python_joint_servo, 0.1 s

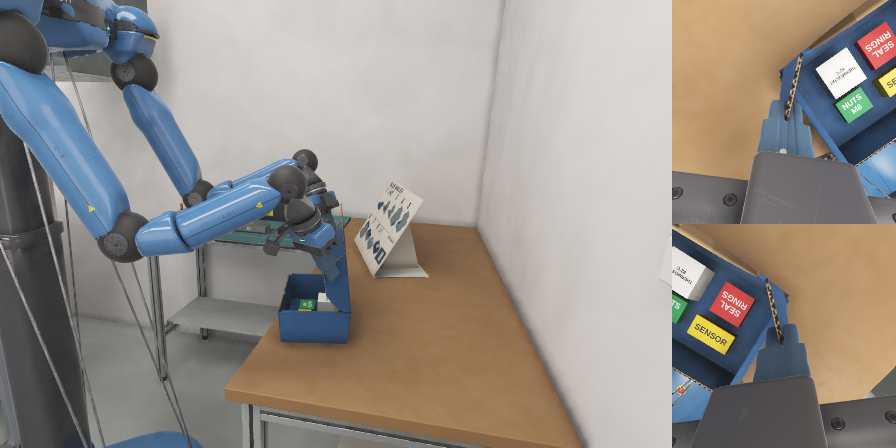R joints -7 20 96 12 -91 -34, 624 -105 184, 39 25 -89, 67 -74 8, 2. L joints 2 19 97 16 -94 -44, 621 176 186, 38 -26 -89, -70 -71 -9, 2. Torso joints 793. Base. Camera 636 -928 507, 0 97 -25, 100 1 3
right.servo_j([-0.118, 0.347, 1.671, 0.207, -1.583, -0.591])
right.gripper.move(0.002)
left.servo_j([0.042, 0.338, 1.689, 0.281, -1.632, -0.761])
left.gripper.move(0.002)
torso.move(0.793)
base.move(0.000, 0.000, 0.000)

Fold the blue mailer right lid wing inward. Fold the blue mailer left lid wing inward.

right.servo_j([-0.148, 0.320, 1.701, 0.157, -1.554, -0.449])
right.gripper.move(0.000)
left.servo_j([0.012, 0.309, 1.726, 0.230, -1.605, -0.603])
left.gripper.move(0.000)
